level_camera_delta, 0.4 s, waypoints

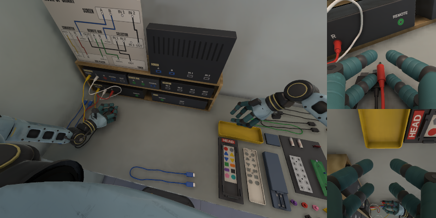R 320 501 309, -49 86 11, -22 0 -98, 20, tips 19 -18 131, 19 18 131, -19 18 131, -19 -18 131. L -269 586 419, 48 26 84, 82 19 -53, 10, tips 19 13 131, 19 -13 131, -19 -14 131, -19 14 131. Base. Head 17 54. Camera 1421, 0 81 58, 100 0 0

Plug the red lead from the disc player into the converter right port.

R500500500500499500501t500499500i500500500m500501499r500499500 L500500500500500500492t500496500i500504500m500501500r500499500 B501500500
